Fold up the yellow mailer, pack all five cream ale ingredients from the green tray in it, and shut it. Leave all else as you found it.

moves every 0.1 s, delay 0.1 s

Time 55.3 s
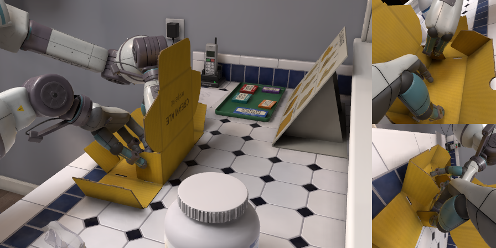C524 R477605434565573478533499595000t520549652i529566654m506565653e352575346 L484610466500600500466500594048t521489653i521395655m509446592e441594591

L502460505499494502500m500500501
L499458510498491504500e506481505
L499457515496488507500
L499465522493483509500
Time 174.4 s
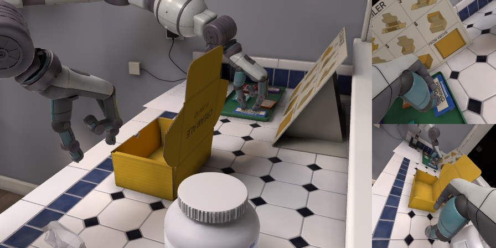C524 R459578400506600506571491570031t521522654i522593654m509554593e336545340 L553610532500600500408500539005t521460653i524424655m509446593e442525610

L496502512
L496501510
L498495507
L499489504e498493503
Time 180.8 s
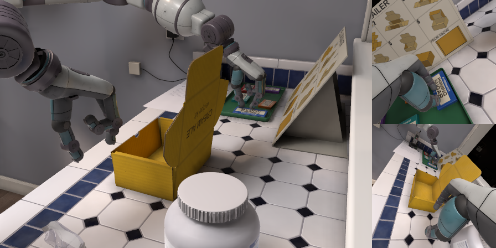C524 R459578400506600506571492570031t521522654i522593654m509554593e336546340 L552610536500600500408500539005t521460653i524424655m509446593e440525613

L498489504e498493503
L500484500
L500484499
L500491499
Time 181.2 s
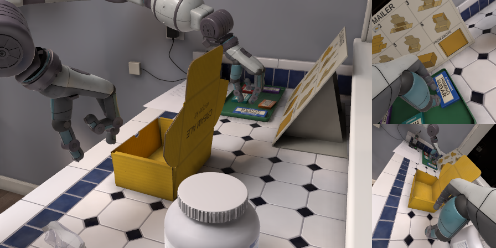C524 R459578400506600506571492570031t521522654i522593654m509554593e336545340 L551604536500600500408500539005t521460653i524424655m509446593e439522614

hold
hold
hold
L505500486
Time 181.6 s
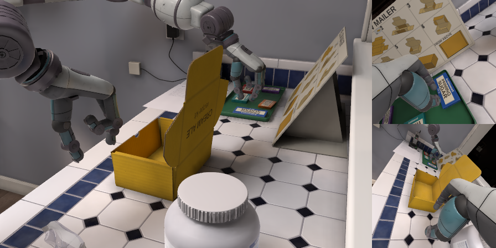C524 R459578401506600506571492570031t521522654i522593654m509554593e336545340 L552604536500600500408500539005t521460653i524424655m509446593e439522614

L509500474
L508501478
hold
L500500500
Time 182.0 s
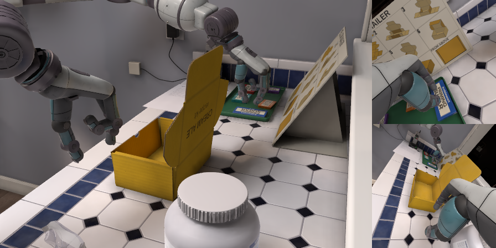C524 R460578400506600506571492570031t521522654i522593654m509554593e336545340 L554604528500600500408499539005t521460653i524424655m509446593e443523608

hold
hold
hold
L501504500
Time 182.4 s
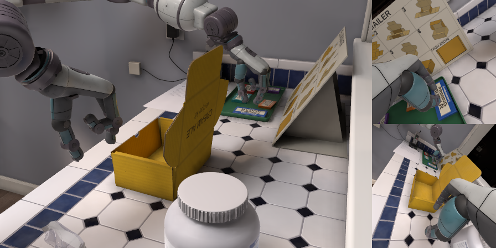C524 R459578401506600506571492570031t521522654i522593654m509554593e336545340 L554604529500600500408500539005t521460653i524424655m509446593e443522609

L501508501
L501510502
L500509503
L500507502
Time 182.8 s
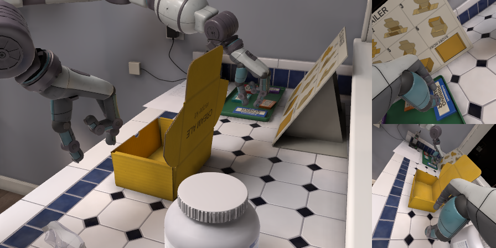C524 R459578401506600506571492570031t521522654i522593654m509554593e336545340 L554607530500600500408500539005t521460653i524424655m509446593e443524608

L500507501
L500506500
L500506500e501499499
L499503504e499497502
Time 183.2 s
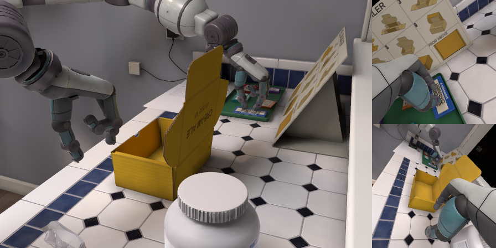C524 R459578400506600506571492570031t521522654i522593654m509554593e336546340 L554610530500600500408500539005t521460653i524424655m509446593e443524608

L496502508
L495502511
L496502511
L496502512
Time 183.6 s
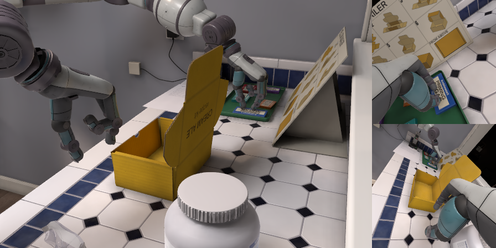C524 R459578400506600506571491570031t521522654i522593654m509554593e336546340 L553610533500600500408500539005t521460653i524424655m509446593e441524611

L496501510
L497495507
L499489503
L501484501
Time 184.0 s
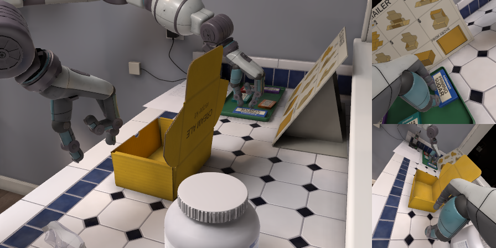C524 R459578401506600506571492570031t521522654i522593654m509554593e336546340 L552608536500600500408500539005t521460653i524424655m509446593e439524614

L500484500
L500490500
hold
hold
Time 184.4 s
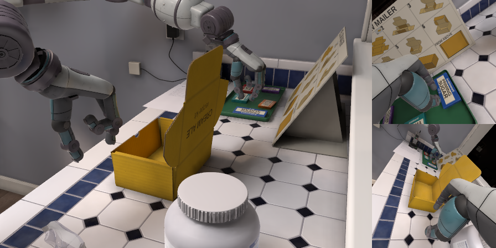C524 R459578400506600506571492570031t521522654i522593654m509554593e336546340 L552603536500600500408500539005t521460653i524424655m509446593e439523614

hold
L504501486
L508501474e513496480
L507501478e511497483
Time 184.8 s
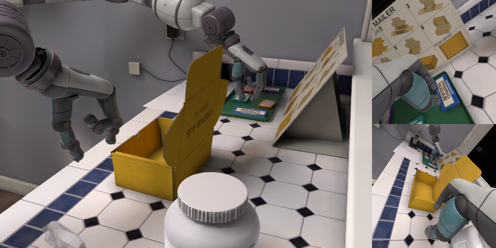C524 R459578401506600506571492570031t521522654i522593654m509554593e336546340 L554604530500600500408500539005t521460653i524424655m509446593e442522610

L503500491
L500500500
hold
hold
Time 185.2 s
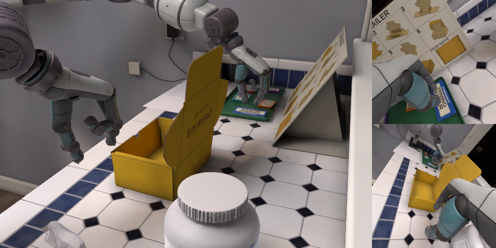C524 R459578401506600506571492570031t521522654i522593654m509554593e336545340 L554604529500600500408500539005t521460653i524424655m509446593e443522608

hold
L500505499
L500508500
L500510502
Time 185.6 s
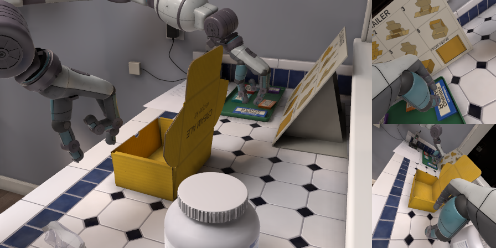C524 R459578400506600506571492570031t521522654i522593654m509554593e336546340 L554606529500600500408500539005t521460653i524424655m509446593e443523608

L500509502
L500508501
L500506500
L500506500
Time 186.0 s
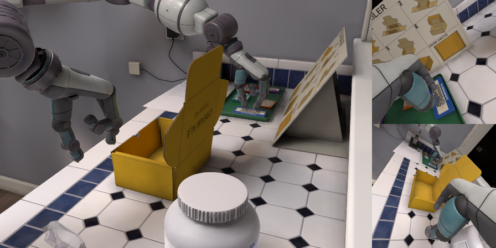C524 R459578401506600506571492570031t521522654i522593654m509554593e336546340 L554609530500600500408500539005t521460653i524424655m509446593e443524608

L499506500
L498504504
L497502509
L496502512
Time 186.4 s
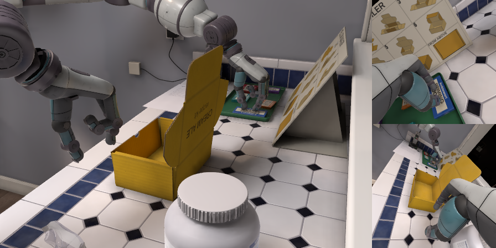C524 R459578400506600506571491570031t521522654i522593654m509554593e336546340 L553610531500600500408500539005t521460653i524424655m509446593e442525609

L495502512
L495502511
L496501510
L497495507
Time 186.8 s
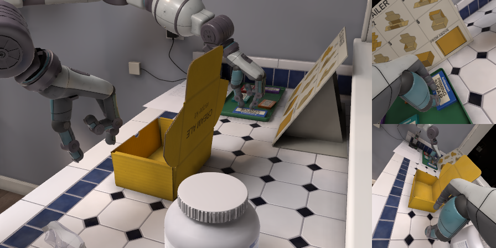C524 R459578401506600506571491570031t521522654i522593654m509554593e336546340 L552610535500600500408500539005t521460653i524424655m509446593e440525613

L499489504
L500485500e498492502
L500485499e499492501
L500490499
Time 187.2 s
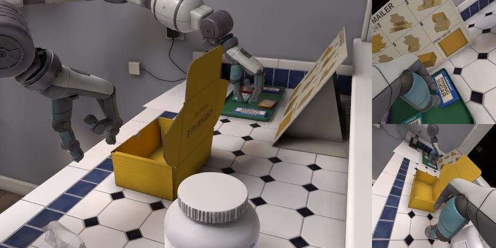C524 R459578400506600506571492570031t521522654i522593654m509554593e336545340 L552604536500600500408500539005t521460653i524424655m509446593e439522614

hold
hold
hold
L505499486
L509499474
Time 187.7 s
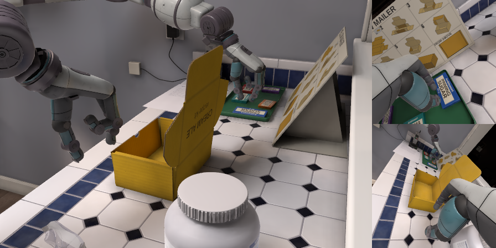C524 R459578401506600506571492570031t521522654i522593654m509554593e336546340 L552604535500600500408500539005t521460653i524424655m509446593e440522613

L507500478
hold
hold
hold
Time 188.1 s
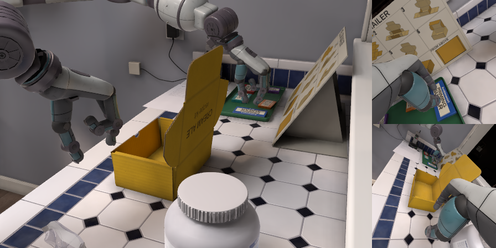C524 R459578400506600506571492570031t521522654i522593654m509554593e336546340 L554604529500600500408500539005t521460653i524424655m509446593e443522609

hold
L500500499
hold
hold
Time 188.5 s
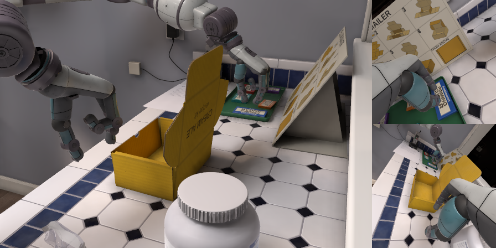C524 R459578400506600506571492570031t521522654i522593654m509554593e336546340 L554604529500600500408500539005t521460653i524424655m509446593e443522609

hold
L500500500
hold
hold
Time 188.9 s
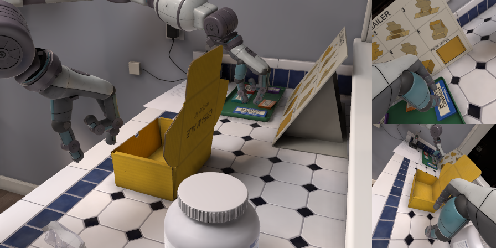C524 R459578401506600506571492570031t521522654i522593654m509554593e336546340 L554603529500600500408500539005t521460653i524424655m509446593e443522609

L501504501
L501507502
L501510502
L501509502
